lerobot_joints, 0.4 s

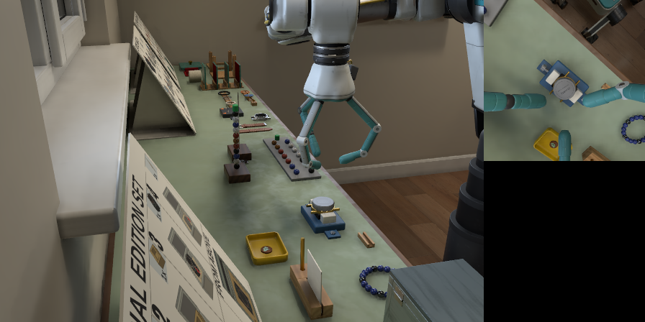R joints 87 4 -78 91 -100 101 156, 440 151 852, -1 0 -100, -31 95 0, 47, tips 0 -30 167, 26 15 167, -26 15 167. Torso joints 255. Camera 637 915 1213, -5 -92 -40, -100 7 -2
{"j1.pos": 87.3, "j2.pos": 4.3, "j3.pos": -78.3, "j4.pos": 90.7, "j5.pos": -99.7, "j6.pos": 101.0, "j7.pos": 156.2, "grip.pos": 27, "thumb_x.pos": 0.0, "thumb_y.pos": -29.7, "thumb_z.pos": 167.1, "index_x.pos": 25.9, "index_y.pos": 15.2, "index_z.pos": 167.4, "middle_x.pos": -25.7, "middle_y.pos": 15.4, "middle_z.pos": 167.4, "t1.pos": 255.0}

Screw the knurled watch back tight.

{"done": true}
